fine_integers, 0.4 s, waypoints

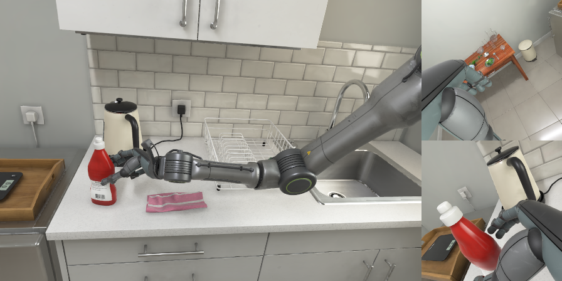R 827 -507 115, 88 -1 -47, 0 -100 1, 78, tips 18 8 148, 28 103 149, 8 104 149, -12 48 79, -25 47 71. L 448 408 617, 0 0 -100, -100 0 0, 114, tips 18 13 147, 25 -124 148, 5 -124 149, -15 -125 145, -33 -123 122. Camera 668 255 603, -16 -88 -44, -99 14 9
82742,-50681,11451,26844,44,16166,7780,1761,777,14793,2832,10302,14908,752,10373,14881,-1175,4786,7850,-2543,4653,7098,44757,40776,61733,22203,-22215,-33,11420,1789,1259,14701,2510,-12407,14843,477,-12448,14911,-1495,-12531,14465,-3344,-12295,12239

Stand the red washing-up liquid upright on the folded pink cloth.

84321,-50696,11255,26856,24,16129,7626,1759,830,14793,2835,10158,14908,752,10267,14881,-1175,4785,7844,-2477,4666,7051,44739,40777,61730,22207,-22219,-23,11420,1789,1258,14701,2510,-12407,14843,477,-12447,14911,-1495,-12531,14465,-3344,-12294,12239
